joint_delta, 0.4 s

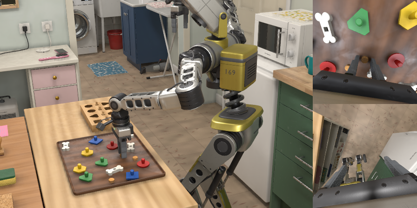R joints 126 57 -90 100 116 -115 49, 378 -278 346, 0 0 -100, 0 -100 0, 110. L joints 96 122 -111 118 -101 77 50, 189 514 21, 0 0 -100, 79 -61 0, 33. Torso joints 365. Base. Camera -745 1698 800, 51 -78 -36, -84 -54 -3

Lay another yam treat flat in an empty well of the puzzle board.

L500500500500500500500484
